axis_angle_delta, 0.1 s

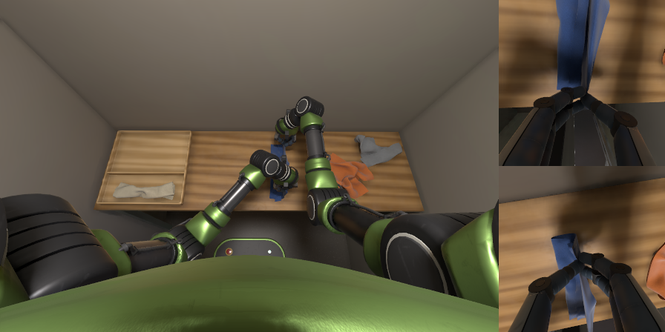R 579 -159 90, 0 -9 -100, -7 -99 9, 0, tips 0 -6 145, 12 4 147, -12 4 147. L 366 -139 95, -1 -9 -100, -8 -99 9, 0, tips 0 8 145, 12 -3 147, -12 -3 147. Base. Head 0 66. Camera 93 -1 918, 41 0 -91, 0 -100 0

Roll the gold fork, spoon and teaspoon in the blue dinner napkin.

right position: 0.0 1.0 0.4; rotation: -0.68 -0.28 -0.68 1.2; thumb: 0.0 1.7 -0.9; index: 0.0 -1.4 -0.6; middle: 0.0 -1.2 -0.6
left position: 0.0 1.0 0.3; rotation: -0.73 0.15 -0.66 0.6; thumb: 0.0 -1.7 -0.8; index: 0.0 1.4 -0.7; middle: 0.0 1.2 -0.6
base: 0.0 0.0 0.0
head: 0.1 0.0
